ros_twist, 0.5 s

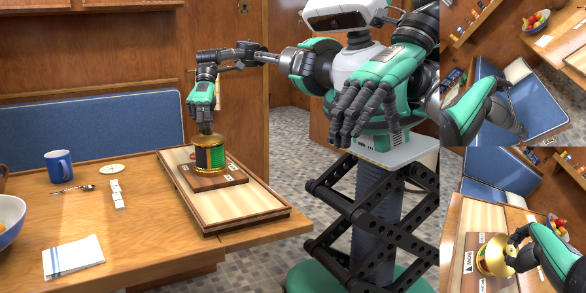R 496 -154 183, 0 1 -100, 58 82 1, 22, tips 15 28 124, 24 65 125, 6 64 125, -10 43 56, -22 42 51. L 410 400 301, 0 0 -100, -100 0 0, 96, tips 15 12 123, 21 -106 124, 4 -106 125, -13 -107 122, -28 -104 102. Base. Camera 807 832 471, -31 -89 -32, -94 35 -5

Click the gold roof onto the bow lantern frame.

right_twist: {linear: {x: -0.002, y: 0.001, z: -0.007}, angular: {x: 0.00, y: 0.00, z: 0.00}}
right_gripper: {position: 0.007}
right_thumb: {thumb_x: 0.000, thumb_y: 0.000, thumb_z: 0.000}
right_index: {index_x: 0.000, index_y: 0.000, index_z: 0.000}
right_middle: {middle_x: 0.000, middle_y: 0.000, middle_z: 0.000}
right_ring: {ring_x: 0.000, ring_y: 0.000, ring_z: 0.000}
right_little: {little_x: 0.000, little_y: 0.000, little_z: 0.000}
left_twist: {linear: {x: 0.000, y: 0.000, z: 0.000}, angular: {x: 0.00, y: 0.00, z: 0.00}}
left_gripper: {position: 0.096}
left_thumb: {thumb_x: 0.000, thumb_y: 0.000, thumb_z: 0.000}
left_index: {index_x: 0.000, index_y: 0.000, index_z: 0.000}
left_middle: {middle_x: 0.000, middle_y: 0.000, middle_z: 0.000}
left_ring: {ring_x: 0.000, ring_y: 0.000, ring_z: 0.000}
left_little: {little_x: 0.000, little_y: 0.000, little_z: 0.000}
cmd_vel: {linear: {x: 0.000, y: 0.000}, angular: {z: 0.000}}
